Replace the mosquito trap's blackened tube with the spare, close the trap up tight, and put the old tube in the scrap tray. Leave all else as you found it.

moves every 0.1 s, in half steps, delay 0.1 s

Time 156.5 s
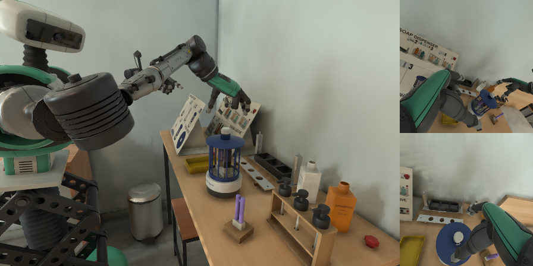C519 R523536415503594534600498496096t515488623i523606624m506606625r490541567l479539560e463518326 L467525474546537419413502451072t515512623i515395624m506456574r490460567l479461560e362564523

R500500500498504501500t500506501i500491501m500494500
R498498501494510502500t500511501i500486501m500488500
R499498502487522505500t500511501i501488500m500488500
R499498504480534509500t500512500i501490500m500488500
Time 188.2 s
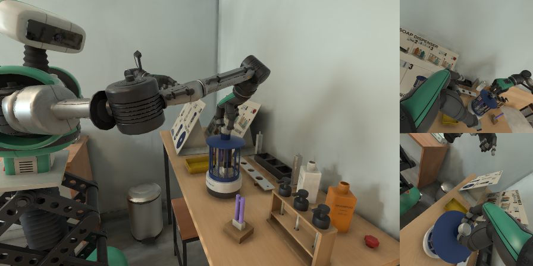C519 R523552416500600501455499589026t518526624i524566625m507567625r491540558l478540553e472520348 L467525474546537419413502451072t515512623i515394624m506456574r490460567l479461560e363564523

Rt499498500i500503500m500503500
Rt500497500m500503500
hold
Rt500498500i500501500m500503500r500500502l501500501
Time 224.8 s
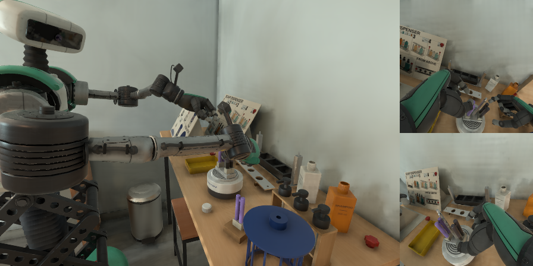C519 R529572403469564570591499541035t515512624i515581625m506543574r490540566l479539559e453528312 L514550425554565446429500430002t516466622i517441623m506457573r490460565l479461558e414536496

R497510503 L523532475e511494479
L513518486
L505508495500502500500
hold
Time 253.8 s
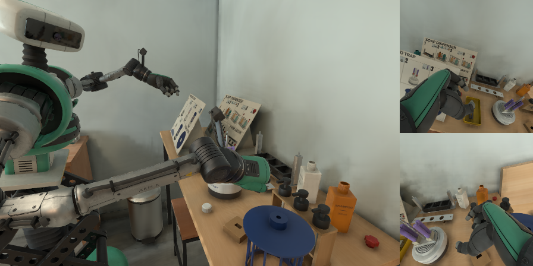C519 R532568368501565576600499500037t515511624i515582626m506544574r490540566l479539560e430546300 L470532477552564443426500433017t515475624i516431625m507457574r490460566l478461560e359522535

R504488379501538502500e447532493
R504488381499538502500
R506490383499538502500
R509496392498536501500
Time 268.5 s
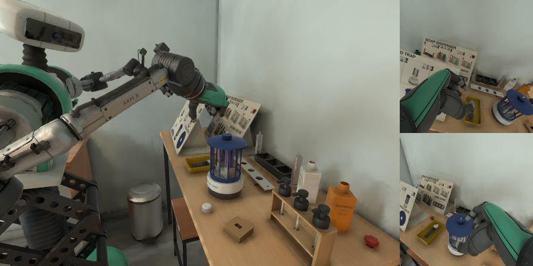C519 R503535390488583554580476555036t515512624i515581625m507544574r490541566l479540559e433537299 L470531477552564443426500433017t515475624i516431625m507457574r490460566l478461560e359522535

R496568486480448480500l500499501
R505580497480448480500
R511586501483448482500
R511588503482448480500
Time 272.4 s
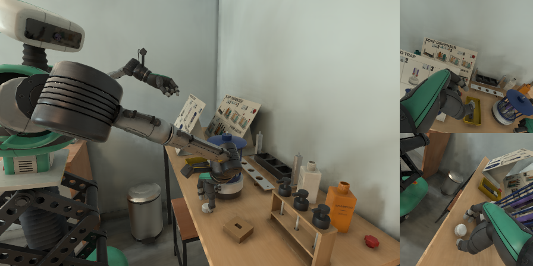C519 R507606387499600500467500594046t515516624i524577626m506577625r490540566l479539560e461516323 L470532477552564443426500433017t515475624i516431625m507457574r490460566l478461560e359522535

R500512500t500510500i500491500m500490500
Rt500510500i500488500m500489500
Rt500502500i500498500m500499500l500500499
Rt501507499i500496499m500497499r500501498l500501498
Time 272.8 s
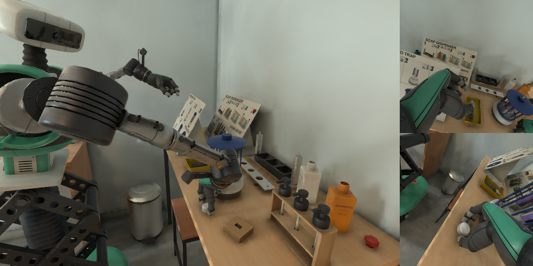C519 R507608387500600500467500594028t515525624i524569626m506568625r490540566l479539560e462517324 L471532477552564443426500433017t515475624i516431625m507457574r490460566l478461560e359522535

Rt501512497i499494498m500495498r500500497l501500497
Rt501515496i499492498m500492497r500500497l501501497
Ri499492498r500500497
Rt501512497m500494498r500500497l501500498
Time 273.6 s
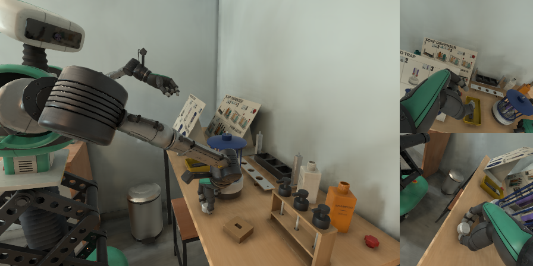C519 R507608387500600500467500594023t515528624i524567625m506565625r490540560l479540554e462517324 L471532477552564443426500433017t515475624i516431625m507457574r490460566l478461560e359522535

R498470499
R490448501500498500500
R480426503r499501499l500501499
R464410505500498500500
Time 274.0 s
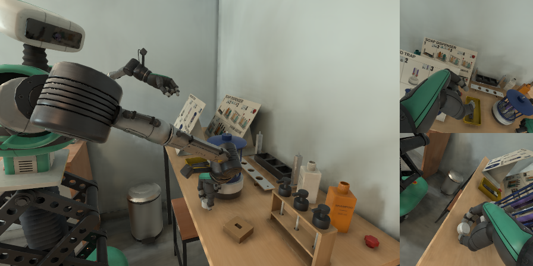C519 R507602387500600500467500594023t515528624i524567625m506565625r490541557l479541552e460515321 L471532477552564443426500433017t515475624i516431625m507457574r490460566l478461560e359522535

R450400505501496502500t501510497m500496498r500501499l500501499
R443396505t501512497i499493498m500495498r500502499
R443396505499496502500t501513497
R448396507498496501500
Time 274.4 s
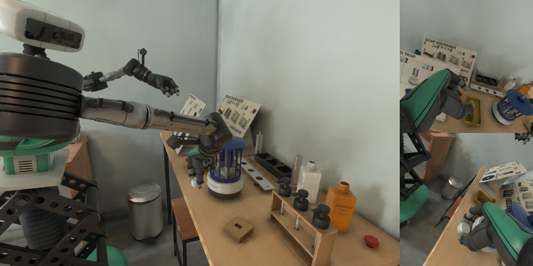C519 R496580388500600500465500594023t515528624i524567625m506565625r490543556l478542551e449513310 L470531477552564443426500433017t515475624i516431625m507457574r490460566l478461560e359522535

R454394512501496502500
R473392524501494502500
R499394535501494502500
R533410547499494502500
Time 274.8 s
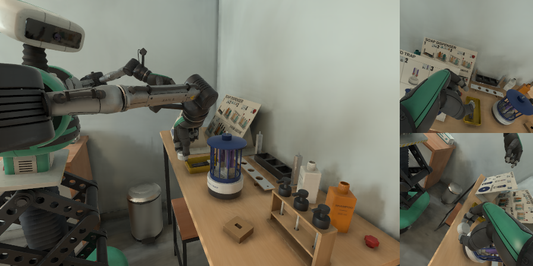C519 R489561390501600500462500592023t515528624i524567625m506565625r490543556l478542551e446512307 L470531477552564443426500433017t515475624i516431625m507457574r490460566l478461560e359522535

R562430556499494502500
R583452563500494500500
R593466563e557468601
R598474559502496499500e562502604
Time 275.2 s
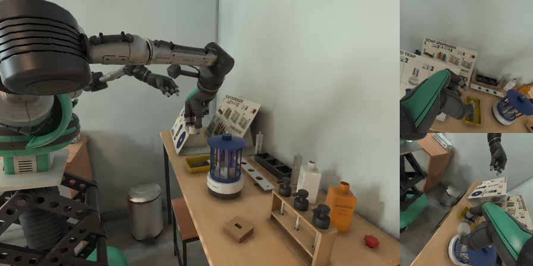C519 R502545403500600499458500591023t515528624i524567625m506565625r490543556l478542551e458495328 L470532477552564443426500433017t515475624i516431625m507457574r490460566l478461560e359522535

R595482556e558520605
R581500549e553530598
R564518539499498498500e535534580
R539530521e523526550
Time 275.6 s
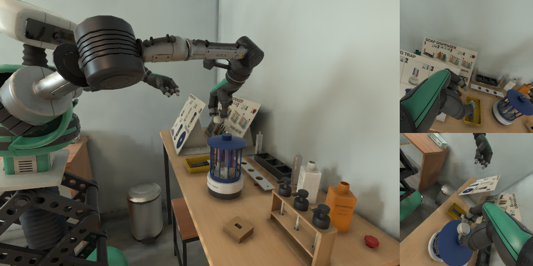C519 R518542413499600500456500590023t515528624i524567625m506565625r490543556l478542551e466499344 L471532477552564443426500433017t515475624i516431625m507457574r490460566l478461560e359522535

R518530506
R505518497t501510497m500496498
Rt501508498i500495499m500497499
hold
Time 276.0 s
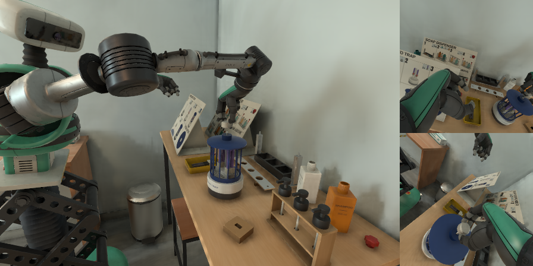C519 R524547416499600500455500589023t515528624i524567625m506565625r490543556l478542551e469503351 L471532477552564443426500433017t515475624i516431625m507457574r490460566l478461560e359522535

hold
hold
R503502497
R505504497
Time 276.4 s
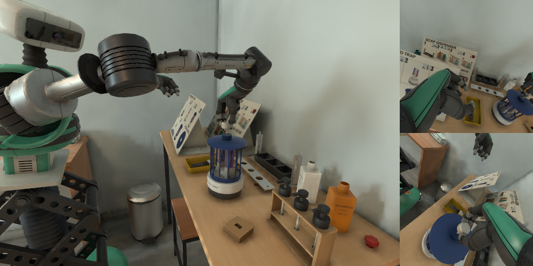C519 R524548416500600500455500589023t515528624i524567625m506565625r490543556l478542551e469503350 L471532477552564443426500433017t515475624i516431625m507457574r490460566l478461560e359522535

R507508496
R504508499
R500508500
R498508501
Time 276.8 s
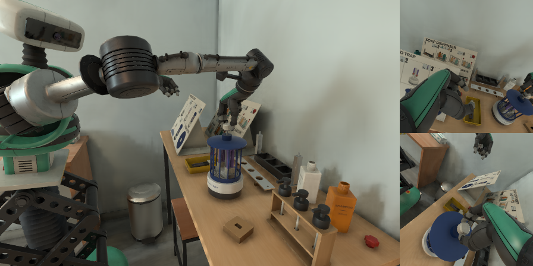C519 R525549415500600500455500589023t515528624i524567625m506565625r490543556l478542551e470504351 L471532477552564443426500433017t515475624i516431625m507457574r490460566l478461560e359522535

R499508498
R500510500
R500508500
R500508500
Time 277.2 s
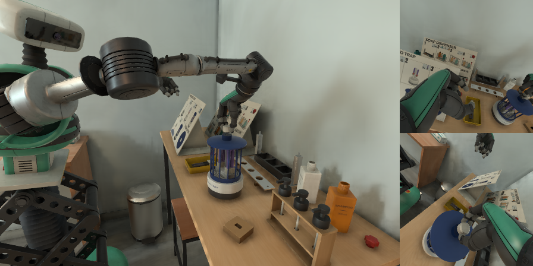C519 R525551415500600500455500589023t515528624i524567625m506565625r490543556l478542551e470504351 L470531477552564443426500433017t515475624i516431625m507457574r490460566l478461560e359522535

R500506500
R500506500
R500508500t502510498i498494499m500497499
Rt502511497i498493498m500496498
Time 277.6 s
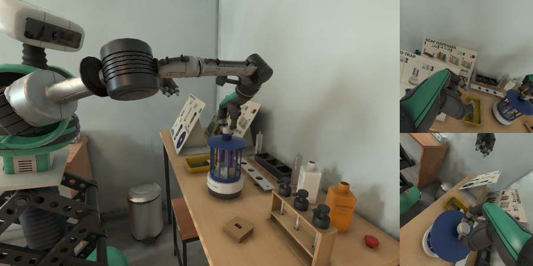C519 R525552415500600500455500589023t515528624i524567625m506565625r490543556l478542551e470505351 L470531477552564443426500433017t515475624i516431625m507457574r490460566l478461560e359522535

R500500500t502513497i498492498
hold
Ri499493498m500496499
hold
hold
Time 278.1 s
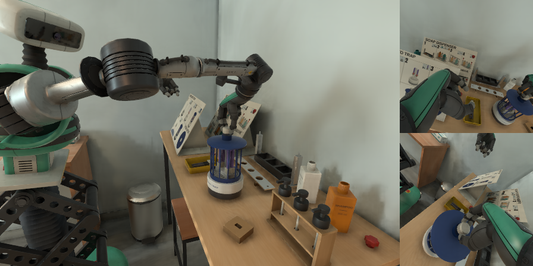C519 R525552415500600500455500589022t515528624i524566625m506565624r490543556l478542551e470505351 L470532477552564443426500433017t515475624i516431625m507457574r490460566l478461560e359522535

hold
R502500499500546500500t502511497m500497499
R502500499500592500500t502513497m500496499
R501500498502614499500
R500502500502612499500
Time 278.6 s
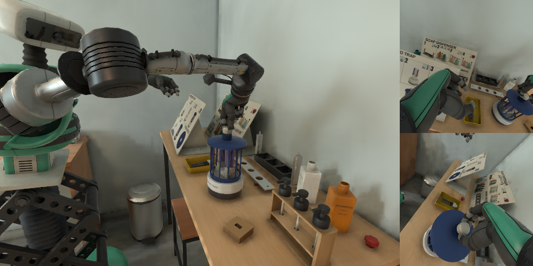C519 R525552415500600499504501600022t516528624i524567625m506564624r490543556l478542551e464500337 L470531476552564443426500433017t515475624i516431625m507457574r490460566l478461560e359522535

R501502504502606499500i499492498
R502500506500600500500e455418501
R500500506500594500500
R500502506500588500500
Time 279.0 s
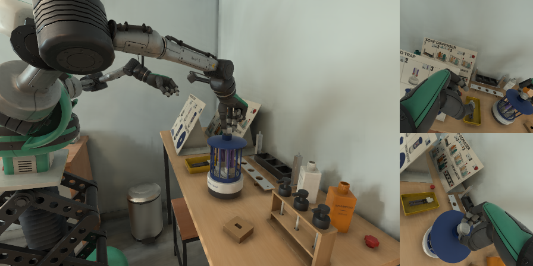C519 R525552415499600500563500578022t515528624i524566625m506564624r490543556l478542551e457490333 L470531476552564443426500433017t515475624i516431625m507457574r490460566l478461560e359522535

R501500504500586500500t503512497i499494499m500497499e461412580
R502500501498566499500t502506499i499497500m500499500e480450559
Rt501500500i500500499m500499500
Rt501499500i500501500m500501500
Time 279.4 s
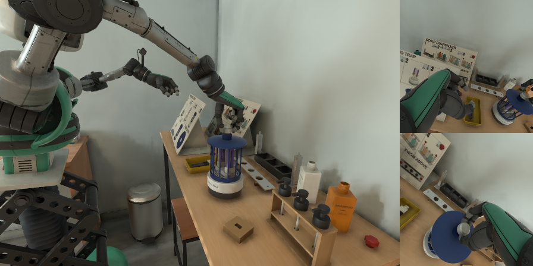C519 R524552415500600501593500537023t514527624i524566626m506564625r490543556l478542551e450474345 L470531477552564443426500433017t515475624i516431625m507457574r490460566l478461560e359522535

R502502501500502500500t501499500i500502500m500502500
Rt501499500i500503500m500503500
Rt501499500i500504500m500504500
Rt502496499i500505500m500506500r500499502l500500502
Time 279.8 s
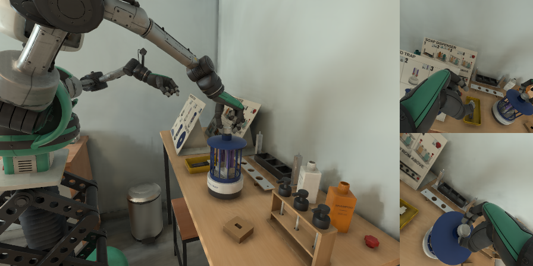C519 R525552415500600501593500535030t513522625i524569625m506567625r490543556l478542551e450473346 L470532477552564443426500433017t515475624i516431625m507457574r490460566l478461560e359522535

Rm500506500r500498506l501498505
Rr500499504l500499503
Rt501500500i500501500r500497504l501498505
Rt500501500r500498504
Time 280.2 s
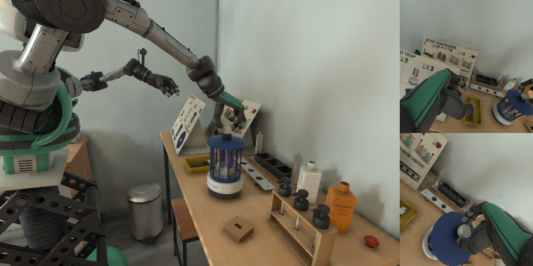C519 R525552415500600501593500536038t515519624i524573625m506573625r490541561l478540556e450473346 L471531477552564443426500433017t515475624i516431625m507457574r490460566l478461560e359522535

hold
Rl500500502
Rr500500502
Rr500501502
R500500500500476500500t500502500i499499500r500501501e514528467
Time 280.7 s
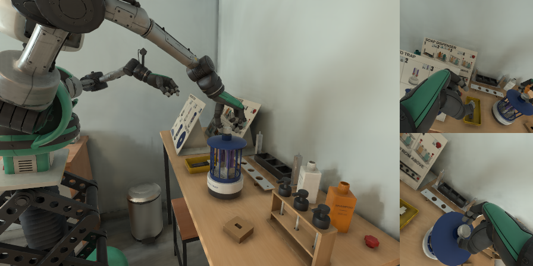C519 R525552415500600500593500535038t515520624i524573625m506573625r490539565l478539559e450473346 L471532477552564443426500433017t515475624i516431625m507457574r490460566l478461560e359522535

R500500500500442500500t500507500i499497500m500497500r500501499l501500499e535580421
R502502493500418500500t500502500i500499500m500499500r500501500l501500500
R503500489500410500500t500499500i500501500m500500501r500500501
R502498493500406500500t499498500l500500501
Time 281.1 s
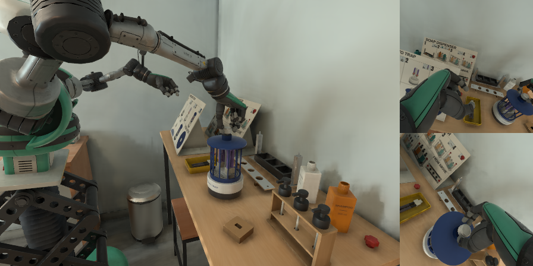C519 R525552415500600500565500576034t516522624i524572625m506572625r490541566l479539559e457490332 L470531476552564443426500433017t515475624i516431625m507457574r490460566l478461560e359522535

R497498497502404499500i500501500m500501500
R495498497502396501500
R495498497502390501500t500502500i500498500m500496500
R498500499502382501500t500505500i500496500m500495500
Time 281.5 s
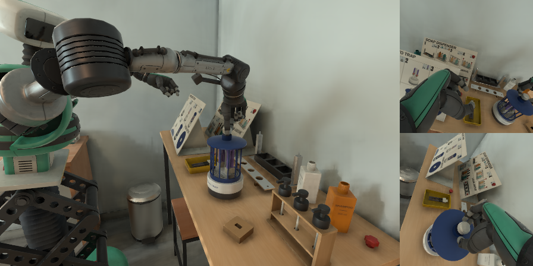C519 R524552414500600499499501600036t515521624i523572625m506572625r490540566l479539560e465502336 L470531477552564443426500433017t515475624i516431625m507457574r490460566l478461560e359522535

R498500501502384501500i500496500m500495500
R497500503501424502500t500504500i500501500m500500499
R497500503500478500500t500503500i500501500m500501500
R498498499498544501500t500503500i500502500
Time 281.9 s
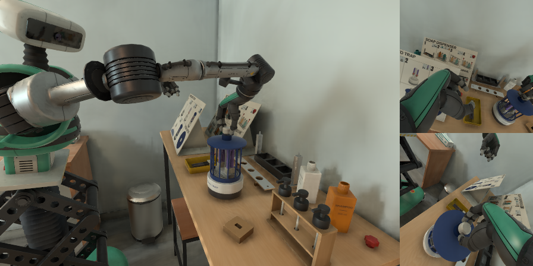C519 R525552415500600501448500586029t515527624i524571625m506570625r490540566l479539560e470506351 L471532477552564443426500433017t515475624i516431625m507457574r490460566l478461560e359522535

R499498496498592501500t500501500i500497500m500498500r500500499
R499498496500614500500t500506498i500494499m500495498r500500498l500500498
R498500501502616499500t501510497i499492499m500492498r500500497l500500497
R501500502502610499500t501511497m500492498r500500497
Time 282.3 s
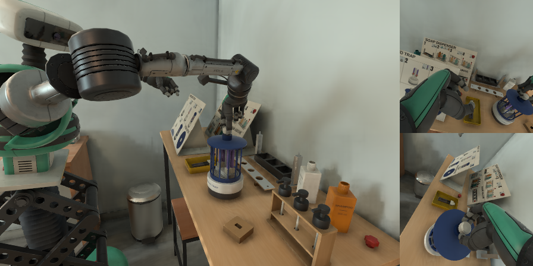C519 R524552414500600499516501599024t515530623i524569625m506569625r490540564l479539558e463501333 L470531476552564443426500433017t515475624i516431625m507457574r490460566l478461560e359522535

R501498504502602499500i499493498r500500497l501500497
R501498504499594498500t500511497m500493498r500500497e461418510
R499498504499592498500t500512497r500500497l501501498
R501496502500592500500i499495499r500500497l500500498
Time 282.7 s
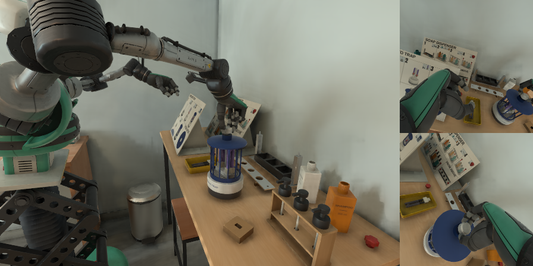C519 R524553414500600500570500572023t515529624i524567625m506567625r490540561l479540555e457491331 L470531477552564443426500433017t515475624i516431625m507457574r490460566l478461560e359522535

R502496501502578499500t501507498i500497499m500497499r500500499l500500499
R502498501499544498500t500501500i500499500m500499500r500500501l500499501e488468534
R502498499500500500500t500499500i500501500m500501500e512522482
R501500498500454500500t501499500i500502500m500502500e526566441
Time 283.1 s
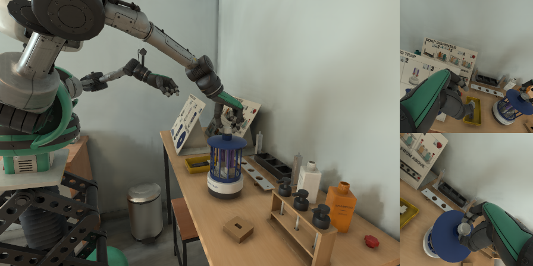C519 R524552415500600500592500538026t515526624i524567625m506567625r490540561l479539555e453479340 L470531477552564443426500433017t515475624i516431625m507457574r490460566l478461560e359522535

R503500495500422500500t501499500i500503500m500503500r500500501
R501502496500410500500t500499500i500504500m500503500
R499500498500408500500t500498500i500502500m500503500
R500500500500406500500t500497500m500503500r500500501l500500501
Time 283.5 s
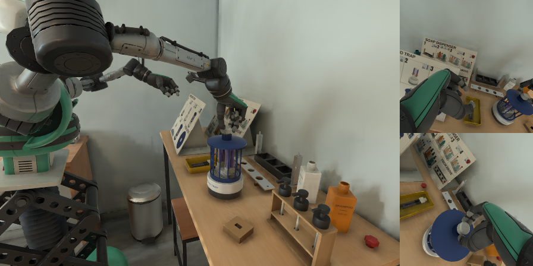C519 R524552414500600500563500578030t516525624i524571625m506570625r491540561l479539555e457491331 L471531476552564443426500433017t515475624i516431625m507457574r490460566l478461560e359522535

R499498498502398501500t500497500i500501500r500500502l500500502
R498498499502390501500t500501500m500499500r499500504l500500504
R498500501502382501500t500505500i500497500m500495500
R499500502502378501500t500504500i500501500
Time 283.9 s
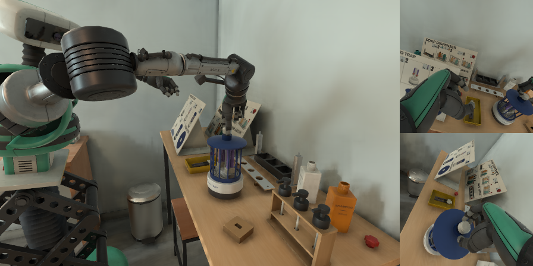C519 R525552414501600499484501599032t516525624i524572625m506571625r490540565l479539559e466504339 L471531477552564443426500433017t515475624i516431625m507457574r490460566l478461560e359522535

R497500503503410503500t499504500m500501500
Rt500501500i500500501m500499500
R498500499498526501500t500505499i499496500m500496499r500501499l501500499
R499500496498582501500t501510497i499493499m500493498r500500497l501500497
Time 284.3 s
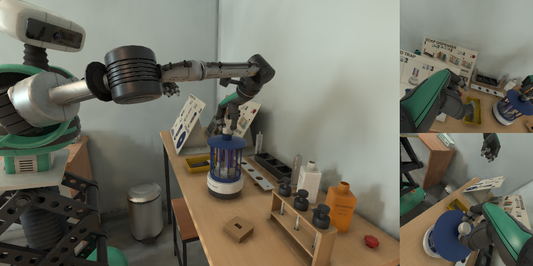C519 R524552415500600500449500586028t515528624i524572626m506570625r490540566l478539560e471507351 L471532477552564443426500433017t515475624i516431625m507457574r490460566l478461560e359522535

R499498496500612500500t501512497i499493499m500493498
R499498498500618500500t502511497i500494499m499492497r500500497l501500497
R499498502502612499500r500500497l501500497
R499498502502602499500t501510497
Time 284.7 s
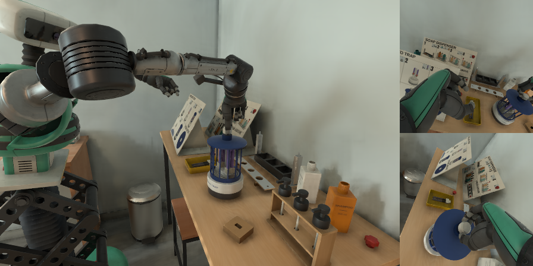C519 R524552414499600499530501595023t516530624i524569625m506568625r490540562l479539556e461500331 L470531477552564443426500433017t515475624i516431625m507457574r490460566l478461560e359522535

R499498502502596499500t500511497i499493498m500492498r500501497l500500498e464432495
R501498504499592498500m500493498r500501497l500500498
R501496504499592498500
R501496504500586500500t501509498i499497499m500496499
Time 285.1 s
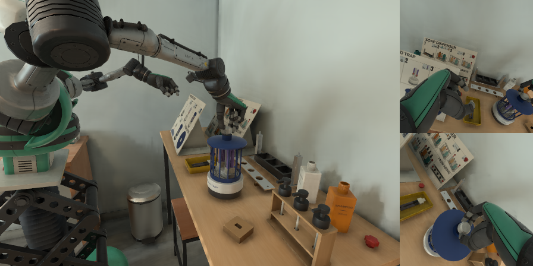C519 R524553414500600500577500563023t515529624i524568625m506566625r490540559l479539553e456489332 L470531476552564443426500433017t515475624i516431625m507457574r490460566l478461560e359522535

R502496501502554499500t501503499i500499500m500499500r500500501l500500501e488460540
R502498501499514498500t501500500i500501500m500501500
R501500498500466500500t501499500i500502500m500502500
R499500498500430500500t501499500i500503500m500503500
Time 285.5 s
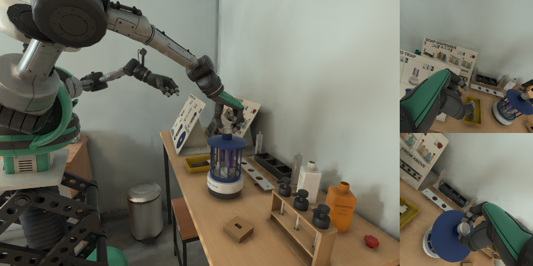C519 R524552414500600500592500540026t515527624i524568625m506567625r490540559l478539554e453479339 L470532477552564443426500433017t515475624i516431625m507457574r490460566l478461560e359522535

R501500498500412500500t500499499i500503500m500503500
R501500498500408500500t500498499i500503500m500503499
R501500498500408500500t500498500i500501500m500502500
R499500498502402501500t500497500m500502500r500500502l501500502
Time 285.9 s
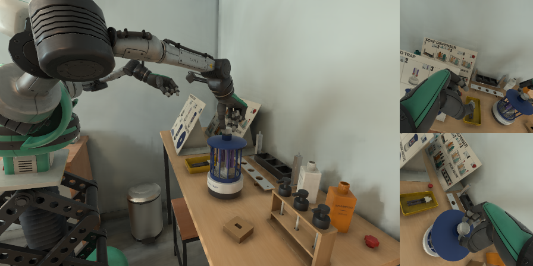C519 R524552414500600499546501589032t515525623i524572625m506571624r490540559l478539554e459496330 L471532477552564443426500433017t515475624i516431625m507457574r490460566l478461560e359522535

R499500498502392501500t500497501l501500503
R498500501502384501500t500503501i500497501m501496501r500500506l500500505
R499500502502378501500m501496501r500500505l500500504
R497500503502398501500t500505500i500501500m500496500
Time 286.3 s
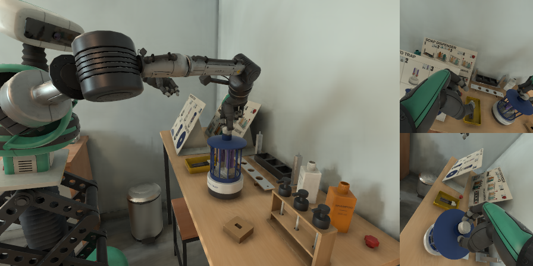C519 R524552414501600500480501598031t515524625i524571626m506570626r490540564l479539558e466503338 L470531477552564443426500433017t515475624i516431625m507457574r490460566l478461560e359522535

R496500501502442501500t500502499i499498499m500499499
R498498499501504502500t500505498i499496499m500497498r500500499l500500499
R499498496498566501500t501509497i499493499m500495498r500500497l501500497
R499500496498606501500i500495499m500496499
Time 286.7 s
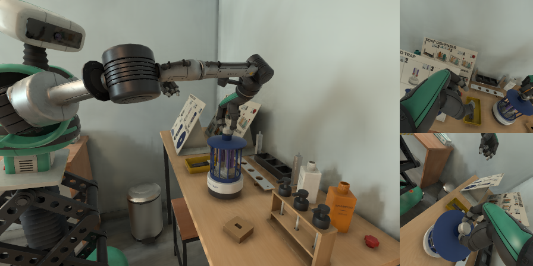C519 R525552415500600500456500590025t515529624i523569625m506569625r490540565l479539559e470506350 L471532477552564443426500433017t515475624i516431625m507457574r490460566l478461560e359522535

R499498498500618500500t501508498m500495498r500500497l501501497
R500498500502614499500t501509498i499494499m499493498r500500497
R501498502502606499500l500500498
R499498502502598499500t501510498i499493499r500500497l500500498
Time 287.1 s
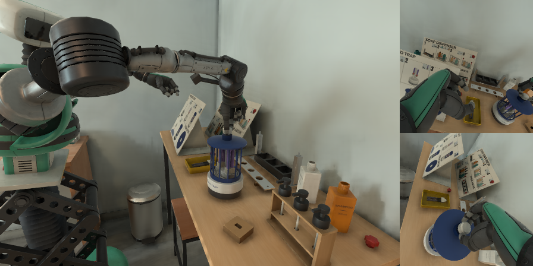C519 R524552414500600499533501594023t515530623i524568625m506568624r490540561l479540555e462500332 L470531477552564443426500433017t515475624i516431625m507457574r490460566l478461560e359522535

R499498502501592498500t501511497l500500498e463418518
R501498502499592498500t501512497r500501497l500501498
R501498502500592500500t501511497i499495499m500496499
R502498501500566500500t500505499i499498499m500498499r499500500e485450547
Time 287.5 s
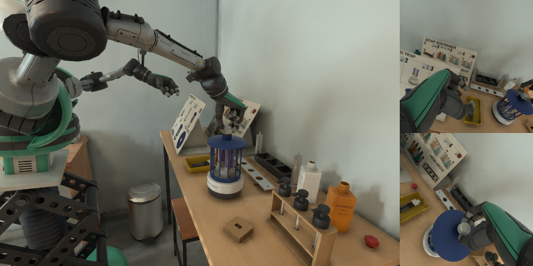C519 R524552414500600500588500547023t515529624i524567625m506566624r490541558l479541553e453480338 L470531477552564443426500433017t515475624i516431625m507457574r490460566l478461560e359522535

Rt500499500i500501500m500501500r500499502l500499501
R502500499500478500500m500501500e518542464
R501500498500438500500t501499500i500502500m500502500
R503500495501416502500t501499500i500503500m500503500
